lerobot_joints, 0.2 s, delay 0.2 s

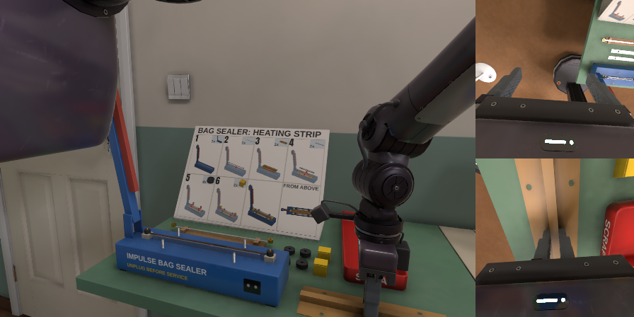R joints 87 80 -122 106 -56 -10 25, 352 -403 17, 0 0 -100, 100 -2 0, 13. L joints 139 44 -132 96 -83 33 132, 494 288 347, 0 0 -100, 0 -100 0, 110. Torso joints 775. Base. Camera -130 -349 341, 92 33 -18, 34 -94 0
{"right_j1.pos": 87.2, "right_j2.pos": 79.5, "right_j3.pos": -122.4, "right_j4.pos": 106.4, "right_j5.pos": -56.0, "right_j6.pos": -10.0, "right_j7.pos": 24.9, "right_grip.pos": 12, "left_j1.pos": 139.4, "left_j2.pos": 43.5, "left_j3.pos": -131.9, "left_j4.pos": 96.5, "left_j5.pos": -82.6, "left_j6.pos": 32.8, "left_j7.pos": 132.2, "left_grip.pos": 100, "t1.pos": 775.3, "forward.pos": 0.0, "left.pos": 0.0, "turn_left.pos": 0.0}

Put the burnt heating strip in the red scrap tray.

{"right_j1.pos": 87.2, "right_j2.pos": 79.6, "right_j3.pos": -122.4, "right_j4.pos": 106.4, "right_j5.pos": -56.0, "right_j6.pos": -10.1, "right_j7.pos": 24.9, "right_grip.pos": 22, "left_j1.pos": 139.4, "left_j2.pos": 43.5, "left_j3.pos": -131.9, "left_j4.pos": 96.5, "left_j5.pos": -82.6, "left_j6.pos": 32.8, "left_j7.pos": 132.2, "left_grip.pos": 100, "t1.pos": 775.3, "forward.pos": 0.2, "left.pos": -0.1, "turn_left.pos": 0.0}
